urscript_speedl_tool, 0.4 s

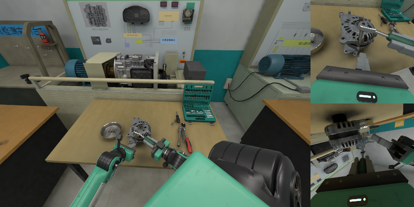R -47 588 412, -79 1 61, -61 -1 -79, 21. L -131 637 406, 35 57 74, 90 0 -43, 0. Camera 735, 0 61 79, 100 0 0

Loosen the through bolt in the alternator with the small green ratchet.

speedl(in_tool([0.002, -0.066, 0.007, -0.73, 0.00, 0.00]), a=5) # right
rq_move(255) # right
speedl(in_tool([0.000, 0.000, 0.001, 0.00, 0.00, 0.00]), a=5) # left
rq_move(255) # left
